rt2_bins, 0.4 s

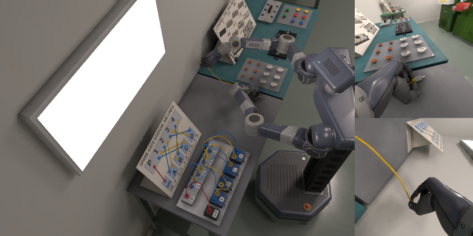R 668 -386 162, 78 -27 -57, 34 94 2, 0, tips 15 35 124, 16 57 125, 7 44 65, -10 42 58, -22 41 53. L 315 -269 -4, -46 11 -88, 23 97 0, 3, tips 18 -34 106, 18 -60 107, 6 -44 74, -10 -40 66, -22 -39 60. Base. Camera 470 970 1633, 17 -53 -83, -98 -14 -11

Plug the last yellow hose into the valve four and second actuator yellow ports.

0 128 128 128 128 128 128 255 128 128 128 128 128 128 128 128 128 128 128 128 128 128 128 128 128 128 128 128 128 251 129 128 127 128 131 127 128 128 128 128 128 127 128 128 128 128 128 128
